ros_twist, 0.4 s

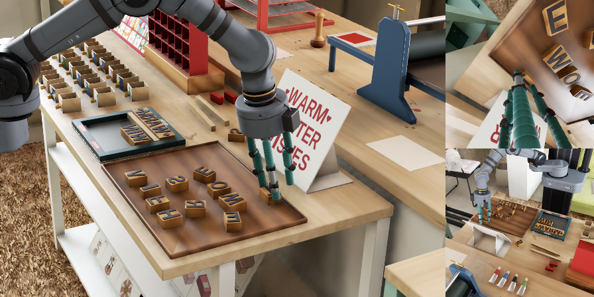R 580 -335 40, 21 0 -98, -98 2 -21, 48. Base. Camera -115 -1456 766, 41 80 -44, 89 -45 1

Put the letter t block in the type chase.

twist: {linear: {x: 0.001, y: -0.001, z: 0.010}, angular: {x: 0.00, y: 0.00, z: 0.00}}
gripper: {position: 0.043}
cmd_vel: {linear: {x: 0.000, y: 0.000}, angular: {z: 0.000}}
